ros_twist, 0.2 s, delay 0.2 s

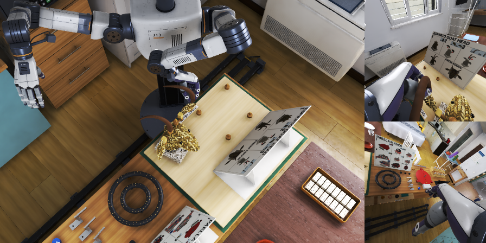R 416 -466 520, 0 0 -100, 100 0 0, 96, tips 15 -12 123, 21 106 124, 4 106 125, -13 107 122, -28 104 102. L 380 75 297, 48 13 -87, 27 -96 1, 4, tips 15 -33 124, 16 -58 125, 6 -45 63, -10 -42 56, -22 -42 51. Base. Camera 1119 -25 1636, -43 3 -90, 10 99 -1

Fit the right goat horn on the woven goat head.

right_twist: {linear: {x: 0.000, y: 0.000, z: 0.000}, angular: {x: 0.00, y: 0.00, z: 0.00}}
right_gripper: {position: 0.096}
right_thumb: {thumb_x: 0.000, thumb_y: 0.000, thumb_z: 0.000}
right_index: {index_x: 0.000, index_y: 0.000, index_z: 0.000}
right_middle: {middle_x: 0.000, middle_y: 0.000, middle_z: 0.000}
right_ring: {ring_x: 0.000, ring_y: 0.000, ring_z: 0.000}
right_little: {little_x: 0.000, little_y: 0.000, little_z: 0.000}
left_twist: {linear: {x: 0.065, y: -0.071, z: 0.008}, angular: {x: -0.02, y: -0.02, z: -0.70}}
left_gripper: {position: 0.000}
left_thumb: {thumb_x: 0.000, thumb_y: 0.000, thumb_z: 0.000}
left_index: {index_x: 0.000, index_y: 0.000, index_z: 0.000}
left_middle: {middle_x: 0.000, middle_y: 0.000, middle_z: 0.000}
left_ring: {ring_x: 0.000, ring_y: 0.000, ring_z: 0.000}
left_little: {little_x: 0.000, little_y: 0.000, little_z: 0.000}
cmd_vel: {linear: {x: 0.000, y: 0.000}, angular: {z: 0.00}}
